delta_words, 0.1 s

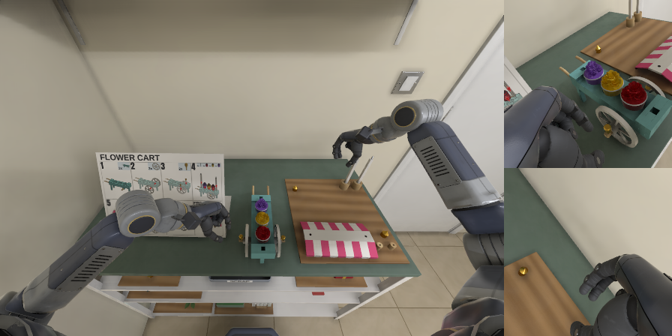R 315 379 475, 3 100 1, -36 0 93, 34, tips 15 22 124, 24 71 125, 6 71 125, -10 40 66, -22 39 60. L -81 471 256, 36 91 -18, -43 0 -90, 14, tips 15 -26 124, 15 -68 126, 7 -44 74, -10 -40 66, -22 -40 59. Base. Head 0 41. Camera 608, 0 66 75, 100 0 0

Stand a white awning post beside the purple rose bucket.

R right 43 up 2 away 21 cw 7 tipleft 1 open 1t500501500i500500500m500500501r500500500l500500500 L right 0 open 1t500500500i500500500m499500500r500500500l500500500 B500500500
